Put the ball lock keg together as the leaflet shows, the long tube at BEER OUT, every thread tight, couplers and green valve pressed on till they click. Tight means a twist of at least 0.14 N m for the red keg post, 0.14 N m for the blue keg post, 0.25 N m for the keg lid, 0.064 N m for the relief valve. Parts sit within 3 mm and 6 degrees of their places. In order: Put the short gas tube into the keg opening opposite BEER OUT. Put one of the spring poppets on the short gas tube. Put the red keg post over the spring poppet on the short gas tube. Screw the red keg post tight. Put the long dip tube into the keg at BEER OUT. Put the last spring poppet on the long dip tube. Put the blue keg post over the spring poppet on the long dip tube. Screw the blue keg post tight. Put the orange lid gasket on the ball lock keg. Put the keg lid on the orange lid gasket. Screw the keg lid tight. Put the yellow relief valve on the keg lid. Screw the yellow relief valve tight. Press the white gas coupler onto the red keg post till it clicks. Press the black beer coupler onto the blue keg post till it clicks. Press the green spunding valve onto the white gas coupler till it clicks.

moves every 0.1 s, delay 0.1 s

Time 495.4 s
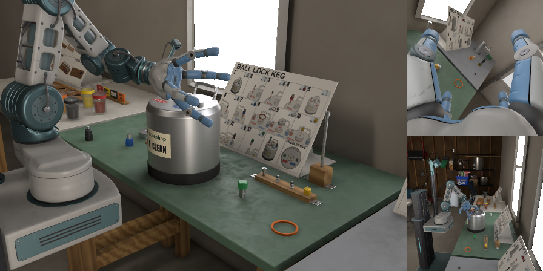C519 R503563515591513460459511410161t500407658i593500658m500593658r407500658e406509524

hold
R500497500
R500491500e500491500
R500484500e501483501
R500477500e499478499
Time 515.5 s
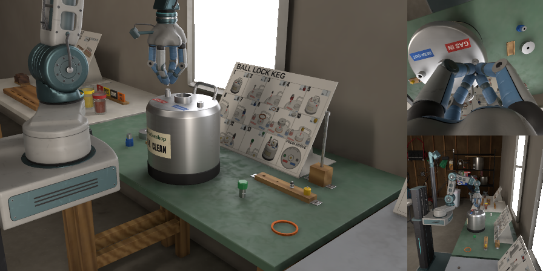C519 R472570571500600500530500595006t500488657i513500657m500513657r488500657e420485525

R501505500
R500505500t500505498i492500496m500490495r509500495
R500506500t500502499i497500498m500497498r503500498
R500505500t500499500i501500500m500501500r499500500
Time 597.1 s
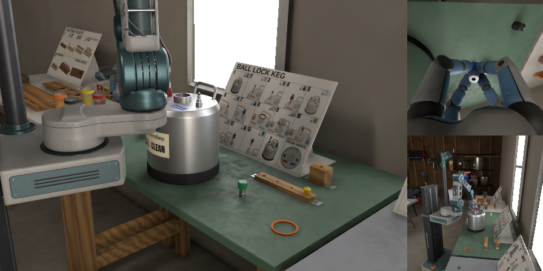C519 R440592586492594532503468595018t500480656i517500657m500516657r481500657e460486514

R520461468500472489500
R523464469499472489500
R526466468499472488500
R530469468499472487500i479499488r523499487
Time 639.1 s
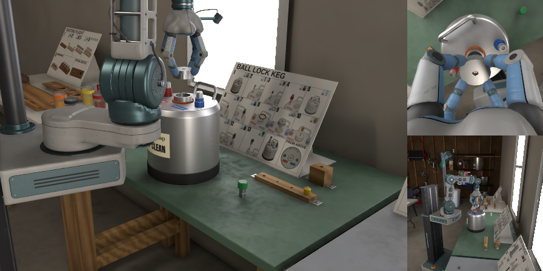C519 R484559558500600500443500418053t500464657i536500657m500536657r465500657e464486489

Ri481502493m499483494r518502493
Ri481502493m499483494r518502493
R500503500i481502493m499483494r518502493
R499509500i481502493m499483494r518502493
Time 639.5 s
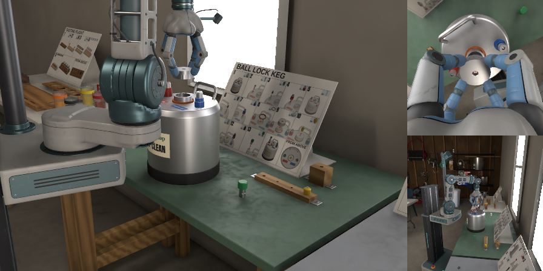C519 R484559558500600500443500418053t500464657i536500657m500536657r465500657e464486489

R499516499i481503493m499483494r518503493
R499522499i481503493m499483494r518503493
R499523499i481503493m499483494r518503493
R499520499i481503493m499483494r518503493
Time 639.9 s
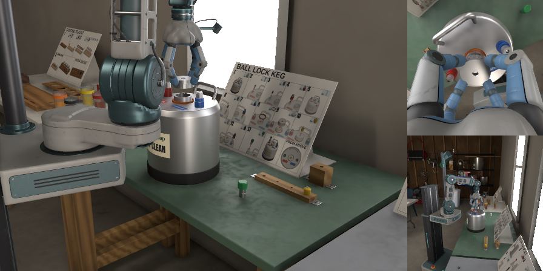C519 R484567558500600500443500418053t500464657i536500657m500536657r465500657e464486490

R499514500i481503493m499483494r518503493
R499509500i481503493m499483494r518503493
R500506500i481503493m499483494r518503493
R500505500i481503493m499483494r518503493
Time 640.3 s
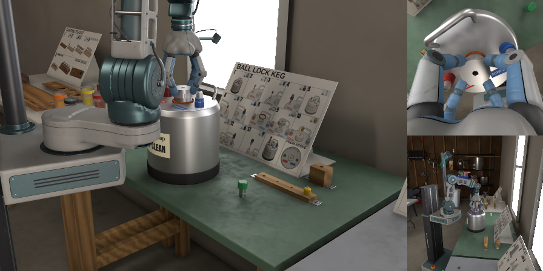C519 R484573558500600500443500418053t500464657i536500657m500536657r465500657e465486492

R500504500i481503493m499483494r518503493
Ri481503493m499483494r518503493
Ri481503493m499483494r518503493
Ri482503493m499483494r518503493
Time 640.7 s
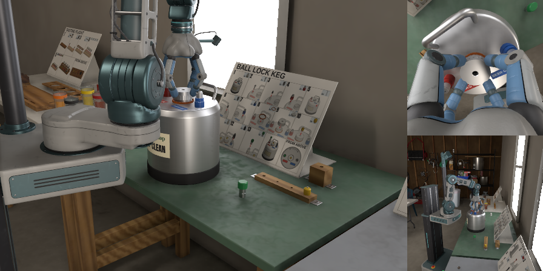C519 R484574558500600500443500418053t500464657i536500657m500536657r465500657e465486492

Ri482503493m499483494r518503493
R500500500500508500500i482503493m499483494r518503493
R500500499500521500500i482503494m499483494r518503493
R500501499500535500500i482503494m499483494r518503493
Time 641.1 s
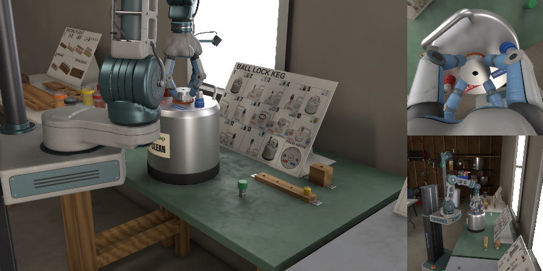C519 R484574558500600500436500423053t500464657i536500657m500536657r465500657e465486492

R499501499500548500500i482503494m499483494r518503493
R499501499500556500500i482503494m499483494r518503493
R499501499500558501500i482503494m499483494r518503493
R499500499500558501500i482503494m498483494r518503493
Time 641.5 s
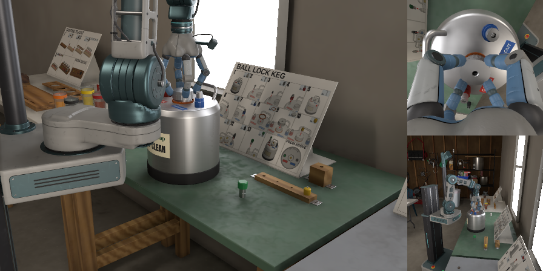C519 R484574558500600500401500484053t500464657i536500657m500536657r465500657e465486492

R498500500500559500500i482503494m498483494r518503493e498503500
R498501500500559500500i482503494m498483494r519503493
R498501500500558500500i482503494m498483494r518503493
R498501500500558501500i483503494m498483494r518503493
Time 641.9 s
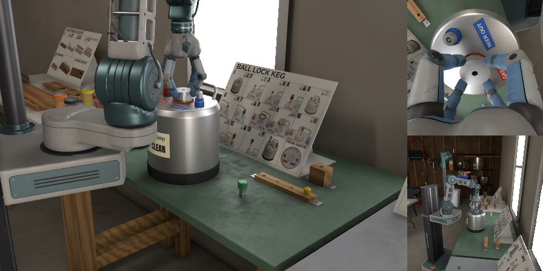C519 R484574558501600500424500565053t500464657i536500657m500536657r464500657e464487492

R498500500500558501500i483503494m498483494r519503493
R498500501500558500500i483503494m498483494r519503493
R498501501500558500500i483503494m498483494r519503493
R498500501501558500500i483503494m498483494r519503493
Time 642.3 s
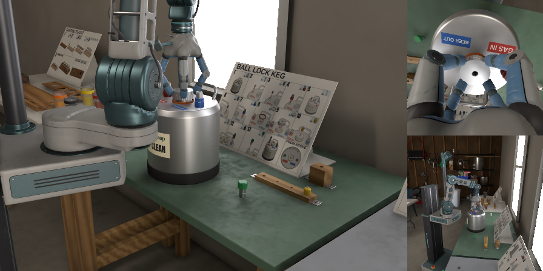C519 R484574558501600500500500600053t500464657i536500657m500536657r464500657e464487492

R498500501501558501500i483504494m498483494r519504493e498503500
R498501502500558501500i483504494m498482494r519504493
R498500502500558500500i483504494m498482494r519504493
R499501502500558500500t500511496i483504494m498484494r519504493
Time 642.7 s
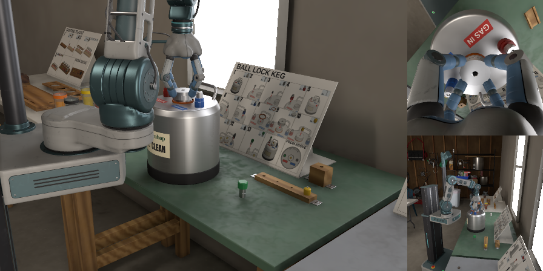C519 R484575558500600500576500564053t500464657i536500657m500536657r464500657e464488492

R499501502501558500500i483504494m498483494r519504493
R499500502501558500500i483504494m498483494r519504493
R499500502500558500500i483504494m498482494r519504493
R500500501500558500500i483504494m498483494r519504493e498503500
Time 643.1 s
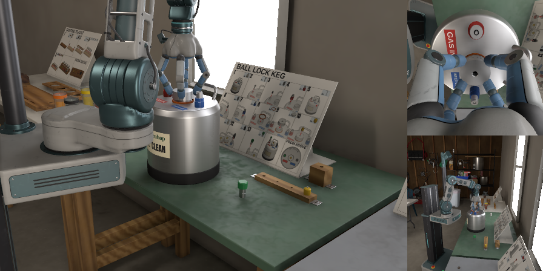C519 R484575558500600500599500484053t500464657i536500657m500536657r464500657e464488492

R500500501501558500500i483504494m498483494r519504493
R500500501501558500500i483504494m498482493r520504492
R500501501500558500500i483504494m498482493r519504493
R500501501500552500500t500505498i491502497m499491497r510502497
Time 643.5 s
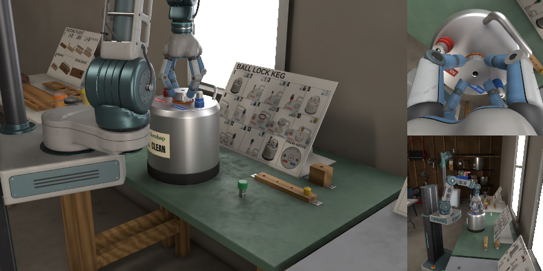C519 R484575558500600500552500415053t500464657i536500657m500536657r465500657e463488492

R500501501500542500500t500500501i501500500m500501500r500500501
R500500501500525500500t500498500i502500500m500502500r498500500
R499501501500506500500t500496500i504500500m500504500r496500500
R499501500500488500500m500503500r496500499
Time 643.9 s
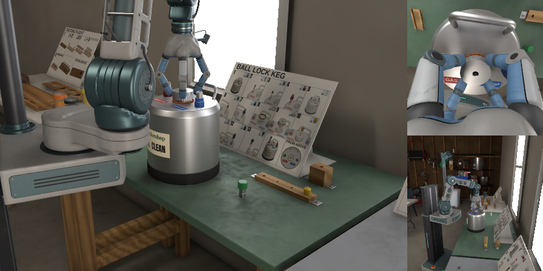C519 R484575558500600500504500400057t500463657i538500657m500538657r463500658e463489492

R499500500500472500500
R500499500501459500500i501500500
R501500500500449500500t500499500m500501500r498500500
R500500500500444500500i501500500e499501500
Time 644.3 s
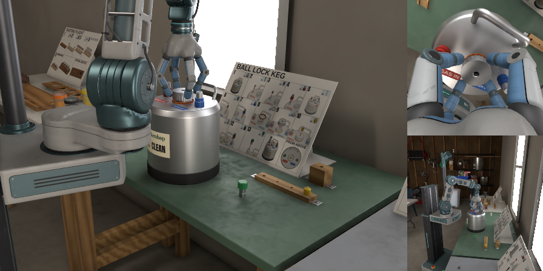C519 R483575558500600500548500412062t500460657i541500657m500541657r459500657e463488492

R500500500500443500500t500499500m500501500
R500500499500443500500
R501500500500443500500t500499500m500501500
R500500501500443500500
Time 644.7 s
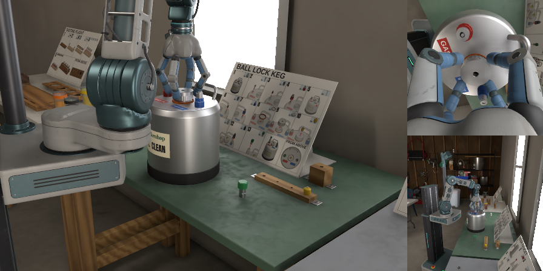C519 R484575558500600500598500478064t500459657i542500657m500541657r458500657e463488492

R500500500500443500500
R500500500500442500500
R500500500500443500500
R499500500500443500500
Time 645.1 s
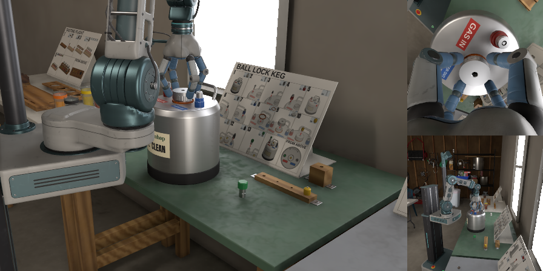C519 R484575558500600501581500559065t500458657i542500657m500542657r458500657e464487492

R500500500499443500500
R500500500499443499500
R500500500500443500500
R500500500500443500500
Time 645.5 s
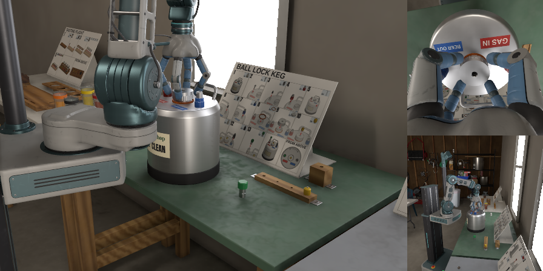C519 R483575558500600500509500600065t500458657i542500657m500542657r458500657e464487492

R500500500500443500500
R500500500500443500500
R500500500500442500500
R500500500500442499500
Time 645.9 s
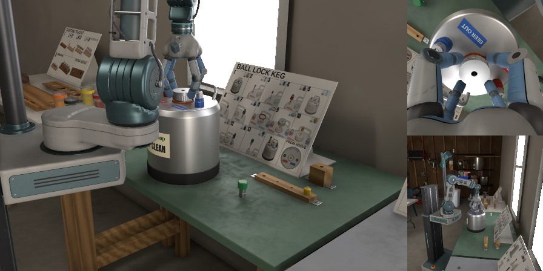C519 R483575558499600500431500573065t500458657i542500657m500542657r458500657e465486492

R500500500500443499500
R500499500500443500500
R500500500500443500500
R500500500500443500500
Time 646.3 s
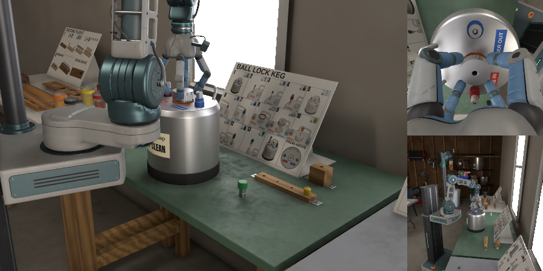C519 R484575558500600500400500496065t500458657i542500657m500542657r458500657e465486492

R499500500500443500500
R500500500500449500500t500504500i496500500m500496500r504500500
R500500500500459500500
R500500500500474500500i496500500m500496500
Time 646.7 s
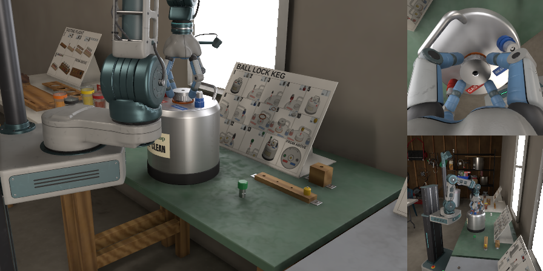C519 R483575558500600500432499427062t500460657i540500657m500541657r460500657e465486493

R500500500500488500500t500504500i496500500m500496500r504500500
Rt500504500i501500500m500496500r504500500
Rm500496500
Rt500498500m500501500r504500500
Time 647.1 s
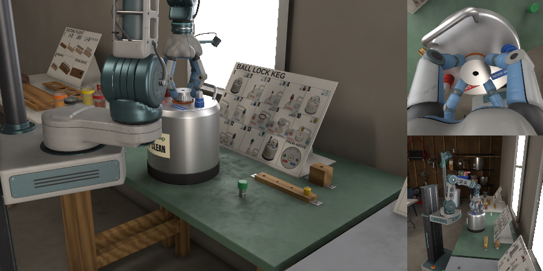C519 R483575558500600500446499416055t500463657i539500657m500537657r464500657e465486493

R500500500500508500500t500502499i494500499m500495499r503500499
R500500500500521500500t500508498i487500497m500488496r510500497
R500500500500536499500t500513496i480500494m500481493r517500494e498502498
R500500500500548499500m500481493r518500493
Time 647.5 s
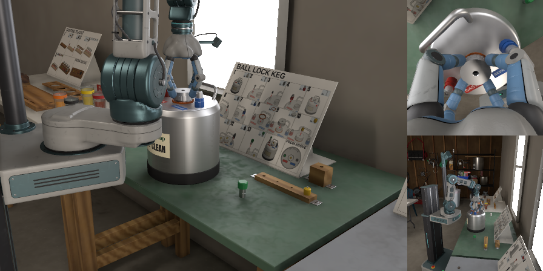C519 R483575558500600500429499429053t500464657i538500657m500536657r465500657e465486493

R500500499501556500500
R500500500500558500500m500483494
R499500499500559500500
R499500499500559500500
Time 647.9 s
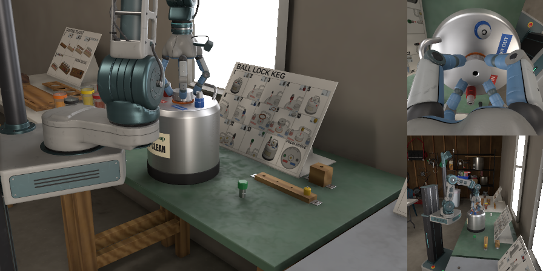C519 R484575558500600500400500503052t500464657i537500657m500535657r466500657e465486492

R499500499500558500500
R499500499500558501500
R498500499500559501500e498503499
R498500500500559500500
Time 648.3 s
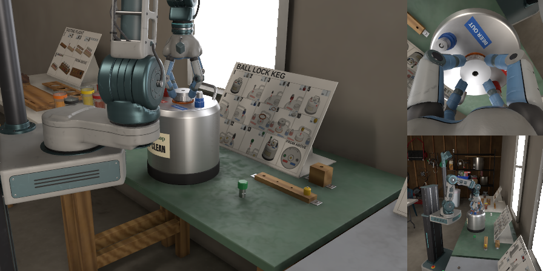C519 R484575558500600500438500579052t500464657i537500657m500535657r466500657e465486492

R498500500500558500500
R498500500500558500500
R498500500500558500500
R498500501500558500500
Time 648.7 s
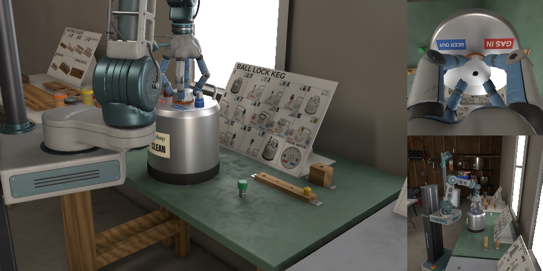C519 R484575558500600500520500598052t500464657i537500657m500535657r466500657e464487492

R498500501500558500500
R498500501501558500500
R498500501501558500500e497503499
R498500501500559500500m499483494
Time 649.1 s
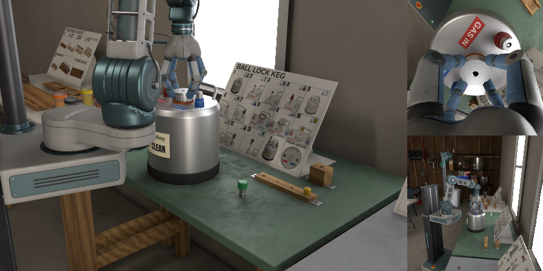C519 R484575558500600500588500548052t500464657i537500657m500535657r466500657e464487492

R498500502500559500500m499483494
R499500502500558501500m498482494
R499500502501558500500m498482494
R499500502501558500500m498482494
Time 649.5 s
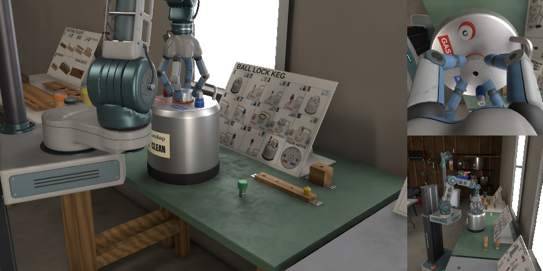C519 R484575558500600500593500464052t500465657i537500657m500535657r466500657e463488492

R499500502500558500500m498482494
R500500502500559500500m498482494
R500500502500553500500t500506498i491500497m499491497r509500497e497504500
R500500501501541500500t500500501i501500500m500500499r501500500
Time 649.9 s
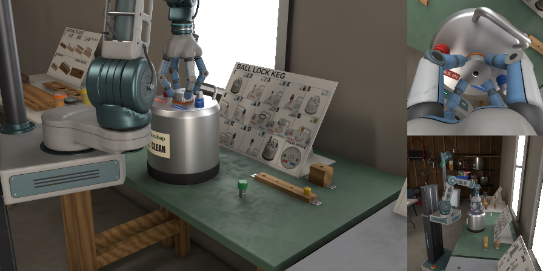C519 R483575558500600499533499406052t500465657i537500657m500536657r466500657e463488492

R500500501501524500500t500498500i502500500m500502500r498500500
R500500501500506500500t500496500i504500500m500504500r496500500
R500500501500488500500t500496499m500503500r496500500
R500500500500472500500t500497500
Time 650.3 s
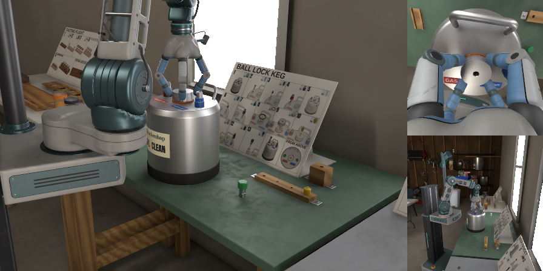C519 R483575558500600500508500400059t500462657i540500657m500539657r463500657e462489492

R500500500500459500500m500502500r497500500
R500500500500449500500t500499500r497500500
R500500500500444500500t500499500
R500500500500443500500m500501500
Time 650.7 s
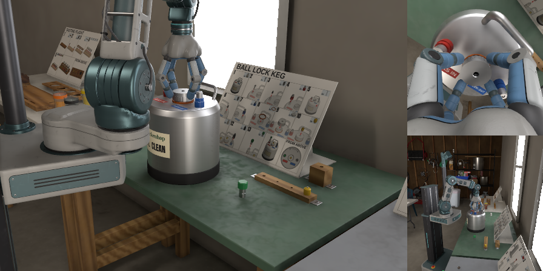C519 R483575558500600500566500425063t500459657i542500657m500541657r459500657e463488492

R500500499500443500500r499500500
R500500500500443500500
R500500500500443500500
R500500500500443500500t500499500
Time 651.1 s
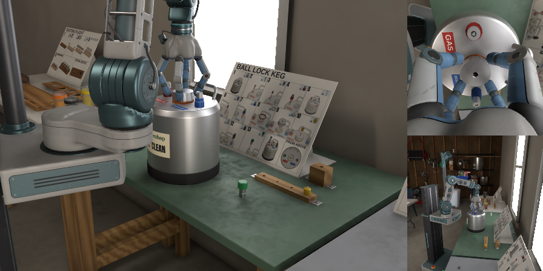C519 R483575558500600500600500500064t500459657i542500657m500542657r458500657e464488492

R500500500499443500500
R500500500499443500500
R500500500500443500500
R500500500500443500500
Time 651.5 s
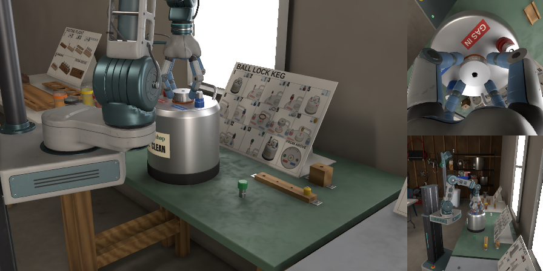C519 R483575558500600500567500575065t500458657i542500657m500542657r458500657e464487492

R500500500500443500500
R500500501500442500500
R500499500500442500500
R500500500500443499500e498502499
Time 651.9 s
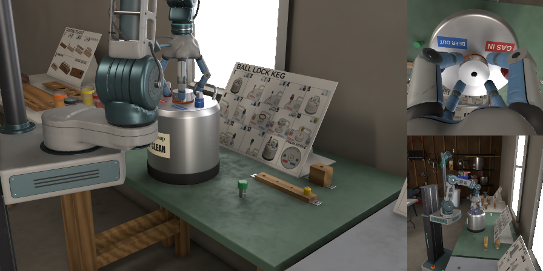C519 R483575558500600500487500599065t500458657i542500657m500542657r458500657e465487492

R500500500500443499500
R500500499500443500500
R500500500500443500500
R500500500500443500500
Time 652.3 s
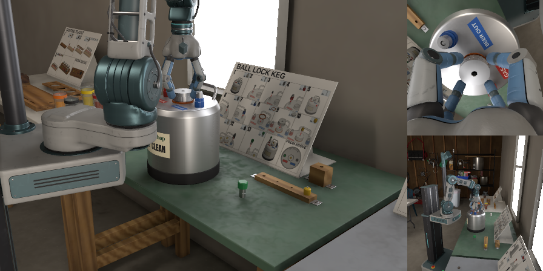C519 R484575558500600500417500556065t500458657i542500657m500542657r458500657e464487492

R500499500500443500500
R500500500500443500500
R500501500500443499500
R500500500500443499500
